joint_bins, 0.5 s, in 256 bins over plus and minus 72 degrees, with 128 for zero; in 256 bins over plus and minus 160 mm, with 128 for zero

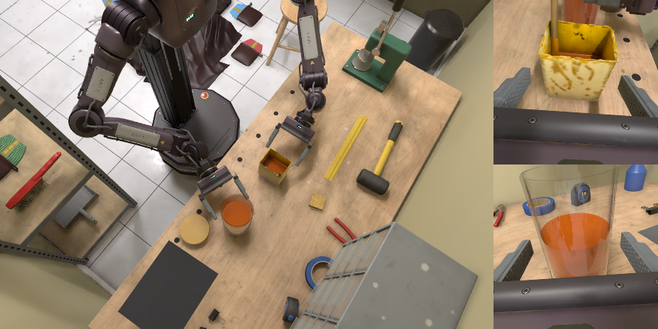R joints -4 58 -36 105 47 -31 47, 564 -407 89, 93 -34 -17, -34 -94 0, 110. L joints 82 7 -128 54 17 36 -90, 600 -149 76, 2 -90 -43, -100 -2 0, 110. Torso joints 789. Camera 729 -613 1157, -18 31 -93, 81 58 3

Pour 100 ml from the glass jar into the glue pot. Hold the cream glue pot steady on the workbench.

140 121 130 114 113 131 132 255 120 116 130 112 126 130 128 255 128
